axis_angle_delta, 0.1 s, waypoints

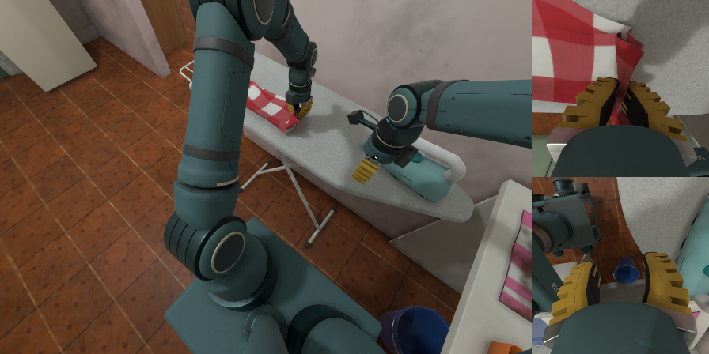R 431 31 1047, 0 0 -100, 100 0 0, 51. L 559 318 948, 0 -11 -99, 0 -99 11, 3. Camera 60 42 1494, 37 31 -88, 65 -76 0

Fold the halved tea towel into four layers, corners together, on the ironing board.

right position: 0.1 0.0 0.0; rotation: 0.47 -0.88 0.01 0.4; gripper: 5.0
left position: -0.2 6.3 0.9; rotation: 0.92 -0.29 0.26 0.5; gripper: 0.3
